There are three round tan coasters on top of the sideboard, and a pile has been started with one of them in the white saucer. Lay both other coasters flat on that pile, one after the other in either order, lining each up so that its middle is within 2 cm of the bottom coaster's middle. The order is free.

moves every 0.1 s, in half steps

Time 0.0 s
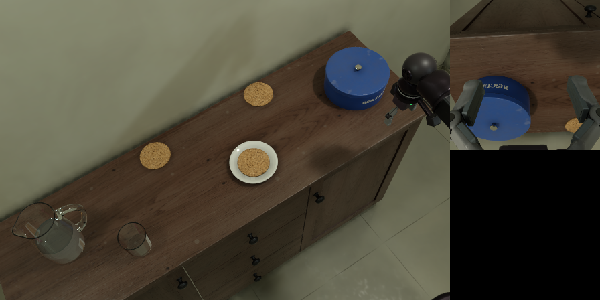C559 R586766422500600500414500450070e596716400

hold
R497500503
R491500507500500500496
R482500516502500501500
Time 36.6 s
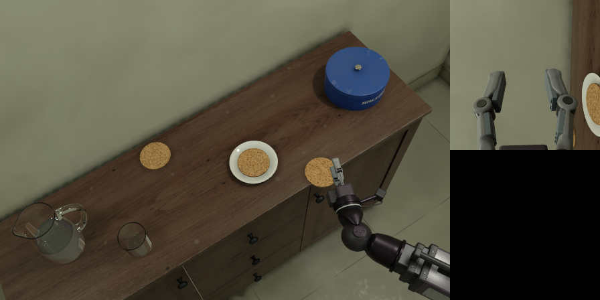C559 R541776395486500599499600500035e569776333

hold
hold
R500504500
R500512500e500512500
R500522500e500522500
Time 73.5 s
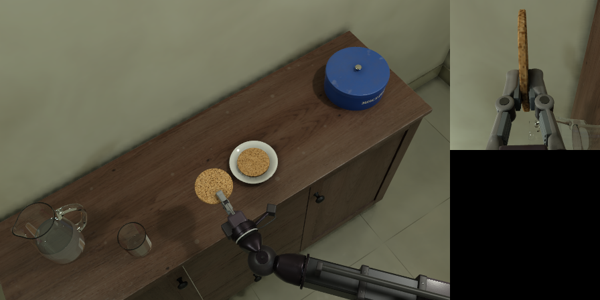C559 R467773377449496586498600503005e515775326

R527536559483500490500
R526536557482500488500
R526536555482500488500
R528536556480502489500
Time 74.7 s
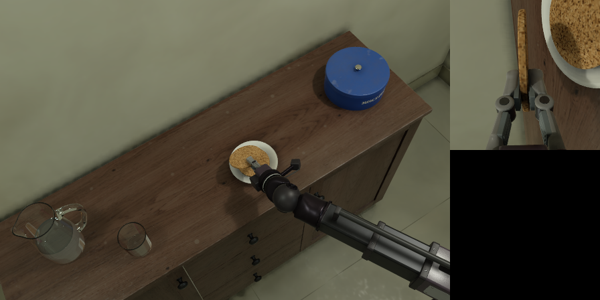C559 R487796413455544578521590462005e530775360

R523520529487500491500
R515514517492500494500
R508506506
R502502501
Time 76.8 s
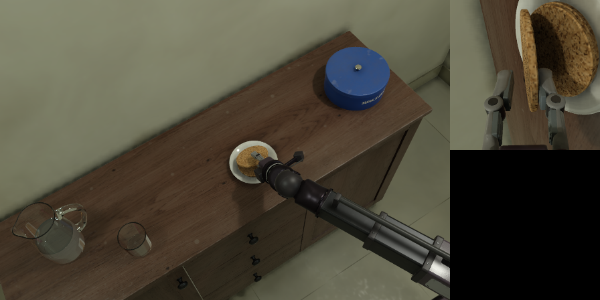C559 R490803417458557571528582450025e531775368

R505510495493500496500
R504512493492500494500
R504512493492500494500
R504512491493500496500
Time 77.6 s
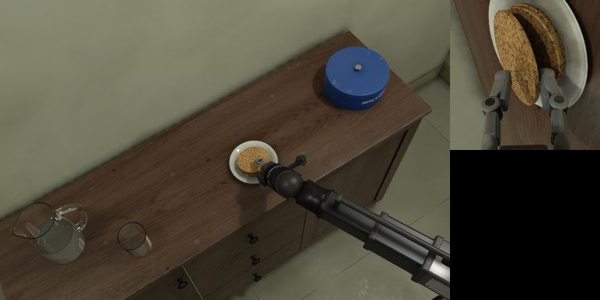C559 R492807414462566565532575443024e531775367

R506500490499500498500
R506500490
R506500490
R506500490
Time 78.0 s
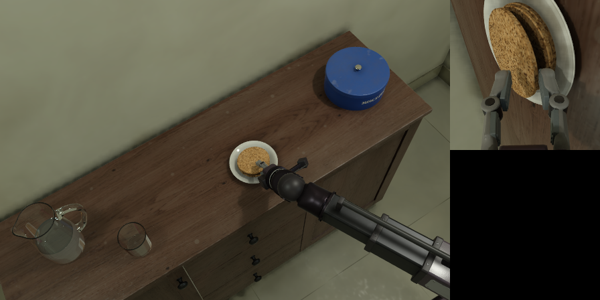C559 R493807412462566565533575442024e532775365

R506500490
hold
hold
hold
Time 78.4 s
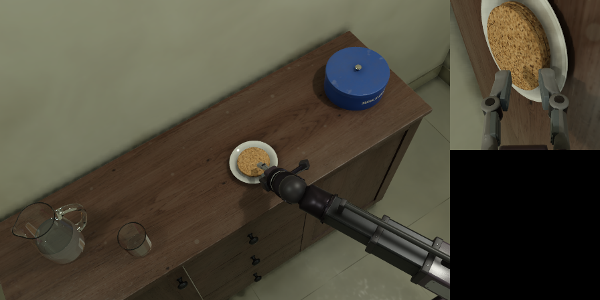C559 R494807410462566565533575442024e533775364

R503498497502500501500
R507494494503500503500
R512490490507500504500
R517486485510500506500
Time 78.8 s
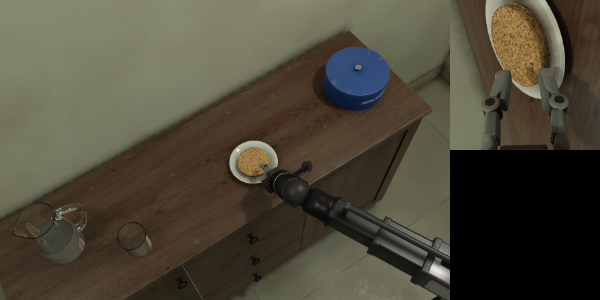C559 R496806409461563567531578445024e535775362

R523480479513500509500
R528476475515500510540
R530474475517500510540
R532474474517500510540
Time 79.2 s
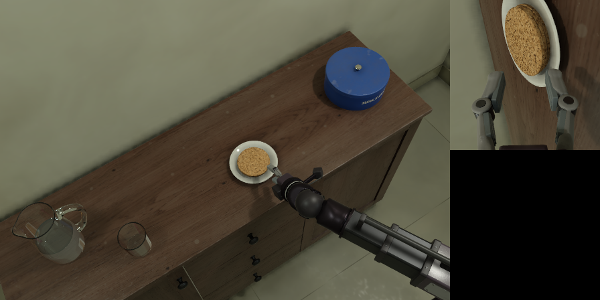C559 R501801404457554573526584453036e543775354

R532472472515500510534
R531470470515500510500
R531470470517500508500
R531470470517500508500
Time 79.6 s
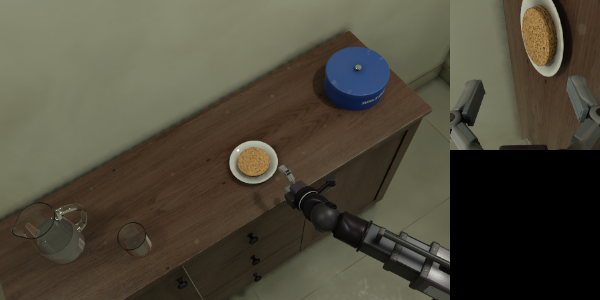C559 R509794397454540579520592466070e552775345

R533470470515500510500
R533470470515500510500
R530472473515500508500
R523478477512500507500
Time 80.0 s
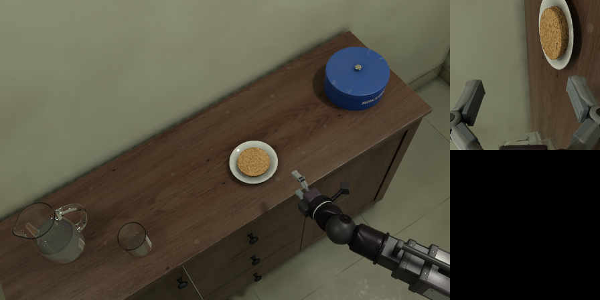C559 R516788390451527583513596476070e561775337

R516484483507500504500
R510490491505500503500
hold
hold
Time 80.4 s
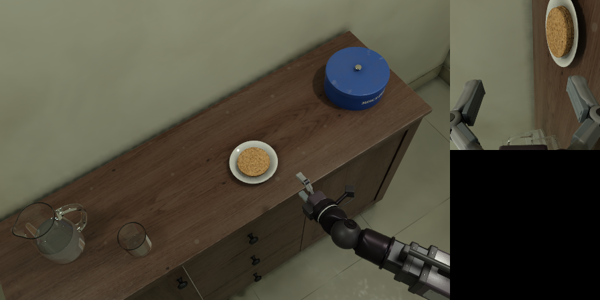C559 R518787389451524584512597479070e563775334

hold
hold
hold
hold
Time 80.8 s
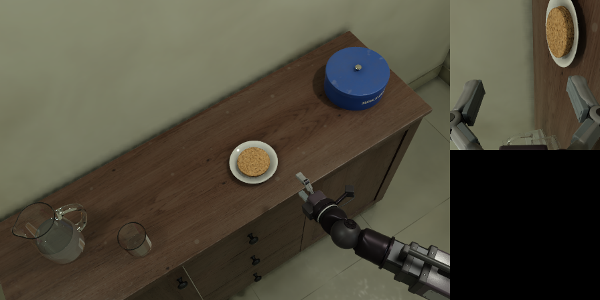C559 R518787389451524584512597479070e563775334

hold
hold
hold
hold
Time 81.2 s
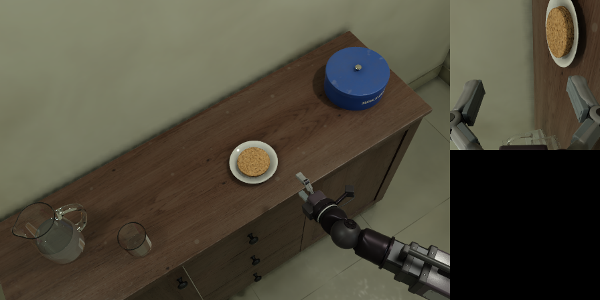C559 R518787389451524584512597479070e563775334

done
